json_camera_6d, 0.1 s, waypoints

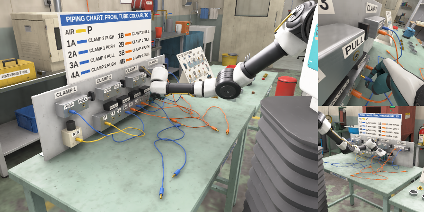R -38 -27 1295, -39 76 52, 45 -33 83, 1, tips 18 36 124, 16 58 125, 7 45 63, -10 42 56, -22 41 51. Base. Camera 528, 1 -92 -38
{"arm": {"position": [-0.038, -0.027, 1.295], "rotation": [-0.803, -0.554, 0.218, 0.453, -0.332, 0.827], "gripper": 0.001, "thumb": [0.018, 0.036, 0.124], "index": [0.016, 0.058, 0.125], "middle": [0.007, 0.045, 0.063], "ring": [-0.010, 0.042, 0.056], "little": [-0.022, 0.041, 0.051]}, "base": [0.000, 0.000, 0.000]}

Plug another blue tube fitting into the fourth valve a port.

{"arm": {"position": [-0.039, -0.028, 1.295], "rotation": [-0.800, -0.555, 0.227, 0.465, -0.335, 0.819], "gripper": 0.000, "thumb": [0.018, 0.046, 0.121], "index": [0.017, 0.048, 0.122], "middle": [0.007, 0.045, 0.064], "ring": [-0.011, 0.043, 0.057], "little": [-0.021, 0.042, 0.051]}, "base": [0.000, 0.000, 0.000]}
